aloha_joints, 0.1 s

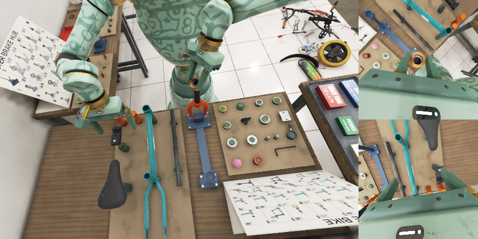R joints 53 47 -34 112 107 -135 91, 503 -292 293, 26 0 -97, 1 -100 0, 110. L joints 115 26 -106 129 92 -65 70, 384 -3 329, 25 -38 -89, -84 -54 -1, 40. Torso joints 322. Base. Camera 746 -36 787, -44 -7 -90, 10 99 -13
[2.008, 0.457, -1.858, 2.252, 1.613, -1.130, 1.214, 0.36, 0.927, 0.816, -0.598, 1.953, 1.875, -2.359, 1.590, 1.00, 0.322, 0.000, 0.000, 0.000]

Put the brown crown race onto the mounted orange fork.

[2.016, 0.464, -1.878, 2.263, 1.592, -1.110, 1.218, 0.00, 0.927, 0.816, -0.598, 1.953, 1.875, -2.359, 1.590, 1.00, 0.322, 0.000, 0.000, 0.000]
